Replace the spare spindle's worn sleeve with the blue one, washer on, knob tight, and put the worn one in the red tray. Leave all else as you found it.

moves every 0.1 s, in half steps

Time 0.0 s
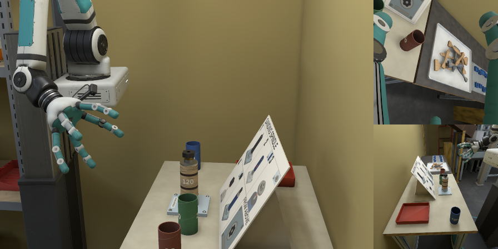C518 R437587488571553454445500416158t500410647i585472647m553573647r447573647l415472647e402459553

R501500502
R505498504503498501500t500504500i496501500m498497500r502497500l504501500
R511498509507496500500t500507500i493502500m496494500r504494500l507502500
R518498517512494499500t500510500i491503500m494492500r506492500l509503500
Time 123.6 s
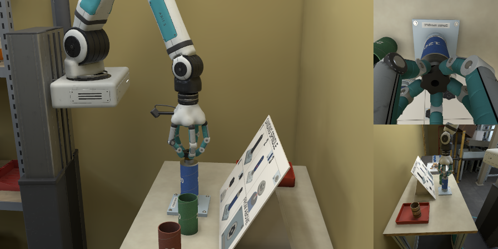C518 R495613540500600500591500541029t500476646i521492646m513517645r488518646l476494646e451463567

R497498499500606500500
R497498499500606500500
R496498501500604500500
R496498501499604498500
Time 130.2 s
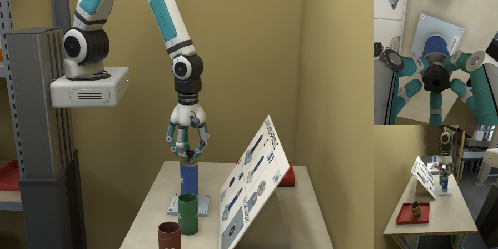C518 R495613540500600500427500568039t500472646i527491646m516522647r484522646l474492646e451463567

R497498499500506500500i497501500m497496500l504501500
R497500499500508500500t500504500i497501500m499500500r502497500l504501500
R497500499500520500500t500504500i497501500r503496500l504501500
R497500499500536500500t500504501i496501501m500501500r500499500l504501500
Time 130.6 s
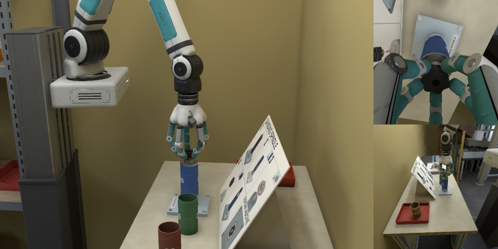C518 R494613540500600500435500576034t500476647i524492646m516522647r486520647l477493647e451463567

R497498499500562500500t500502499i497501499m497496498r503496498l504501498
R497500499500586500500t500511494i484506491m488483490r511484490l517505491
R498500501500600500500t500520488i472510481m481473481r518474480l529508481
R498498501499606498500t500524485i468512476m479471476r521471475l533510476
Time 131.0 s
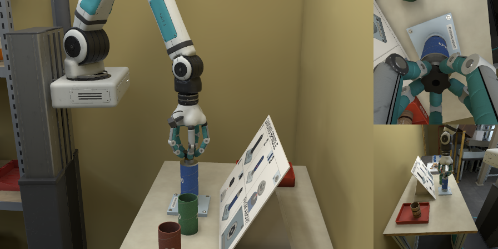C518 R495613540500600500493500600029t500478646i522491646m514519646r487518646l480494646e451463567

R497498499499606498500i469513477r520473476
R497496499500604500500m481472477
R497496499500604500500l531509477
R496496501500606500500
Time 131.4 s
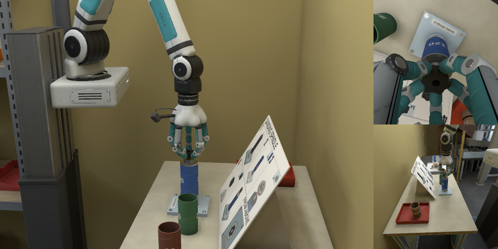C518 R495614540500600500565500576029t500478645i522491645m514520646r487518646l480494645e451463567

R497496502500606500500
R497496502500606500500
R497496502500604500500
R497496502500604500500
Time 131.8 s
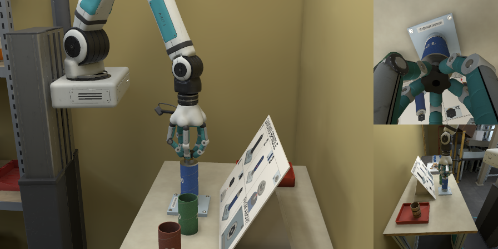C518 R494614540500600500600500509029t500478645i522491645m513520646r487518646l480494645e451463567

R498496501500606500500i470515477r519473477
R498496501500606500500
R498496501500604500500
R498496501500604500500m482471477
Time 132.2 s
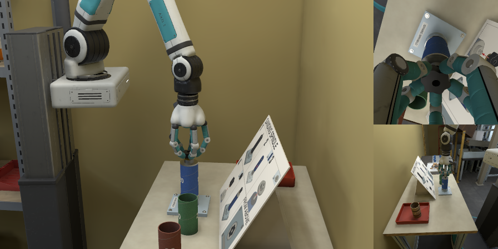C518 R494614540500600500577500437029t500478645i522491645m513520646r487518646l480494645e451463567

R498496501500606500500
R498496501500606500500
R498496501500604500500
R498496501500604500500
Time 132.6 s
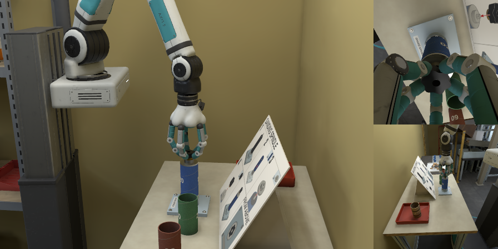C518 R494614540500600500511500401029t500478645i522491645m515519646r488518646l480495645e451463567

R500496500500606500500i470516477r518472477l531507478
R500496500500606500500
R502496499500606500500i471520477r514470478l531503479
R502496499498608501500i471522476m476475477r511469478l530500479
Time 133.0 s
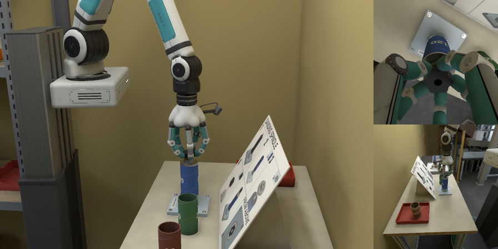C518 R494614541500600501439500420030t500478645i522486646m521515645r495520645l482499644e451463567

R503496498498610501500i471525476m473477478r508468479l529497481
R504496495500610500500i471527476m470479478r505468480l528494482
R504496492500610500500i472530475m467480477r502467479l527491482
R498500497500462500500t501523485i473533474m464482477r500465479l527487483
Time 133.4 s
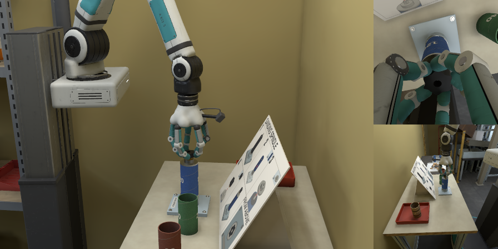C518 R495614540500600500403500477029t500479645i515481643m522509644r498522644l480506643e451463567

Rt501523485i479537476m465487479r499463478l532478481
Rt501523485m466487479r500462478l535477479
Rt501524485i481535477m471484479r507464476l538483476
Rt501524485i481533478m475483480r510465476
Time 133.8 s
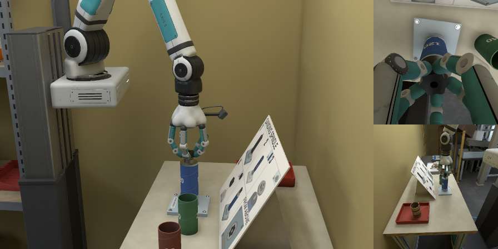C518 R495614540500600500419500442028t500478645i516485644m514515645r488519646l476498645e451463567

R490500510t500513494i485515489m488489492r508481490l525495489
R490498510t500499500i499500500m500499500r500499500l500500501
Ri501500500m500501500r499500500
Rr499500500l499499500
Rt500501499i500501499m498500499r499500500
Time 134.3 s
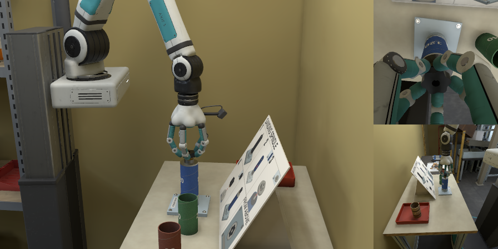C518 R494613540500600500418500442034t500475646i519483645m518517646r488521646l475499646e451463567

Rt500500499m498500499r499500500l498499500
R493498504t500496499i503501499m499503499r496504500l495498500
R495496503t500491500i510501500m502509499r493507500l492494501
R495486503t500487500i517503500m505514499r492509500l490492500
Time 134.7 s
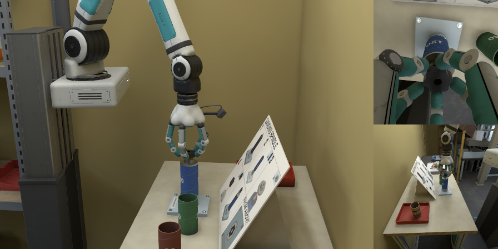C518 R494613541500600500418500443042t500470645i523483645m518521646r484524646l471496646e451462567

R496470501t500487501i521502500m507514500r492510500l489492500
R496452498503498493500t500489501i516501501m507511501r492510500l489494500
R493440497512496482500t500490500i511499501m506509501r493509500l490495500
R484434494518496473500t500494500i505499501
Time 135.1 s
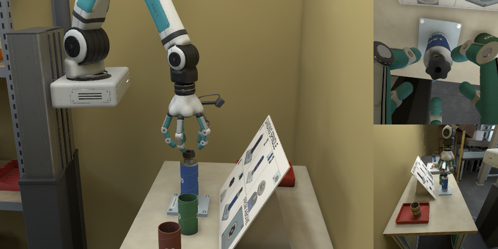C518 R494604541506600504419507442073t500455646i543486646m526536646r475536646l458487646e442458571

R475434488519498468500l496498500
R467440484520500465500m501501500
R459444482517500464500
R452450479515502466500
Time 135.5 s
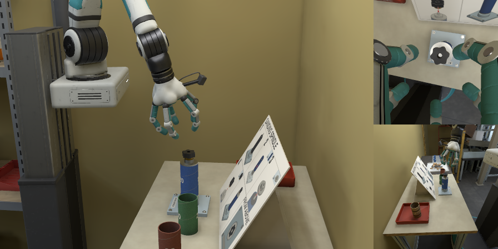C518 R488591538530594517425534444079t500452646i545485646m528539646r472539646l455485646e427453575

R448454477515502466500
R455462477511502471500
R466472482507502478500
R480484492504502488500
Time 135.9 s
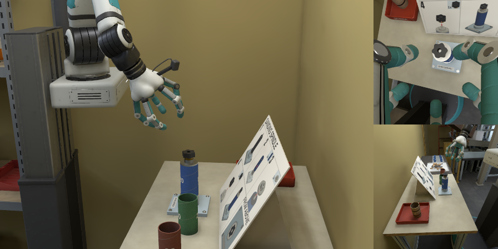C518 R479582534550583524433554449080t500452646i545485646m528539646r472539646l454485646e419452577

hold
hold
hold
R499500498
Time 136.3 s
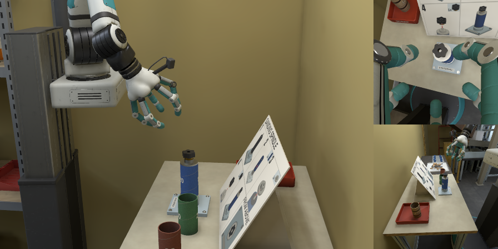C518 R478582534552582524434556450080t500452646i545485646m528539646r472539646l454485646e419451577

hold
hold
hold
hold
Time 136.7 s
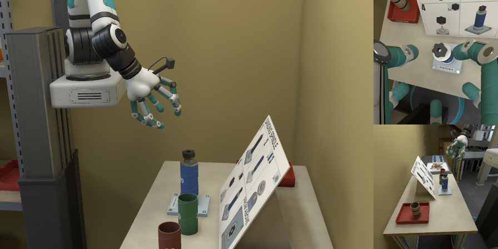C518 R478582533552582524434556450080t500452646i545485646m528539646r472539646l454485646e419451577

hold
hold
hold
hold
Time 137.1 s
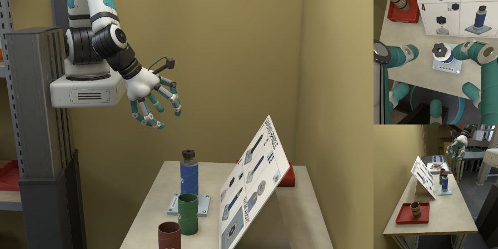C518 R478582533552582524434556450080t500452646i545485646m528539646r472539646l454485646e419451577

done
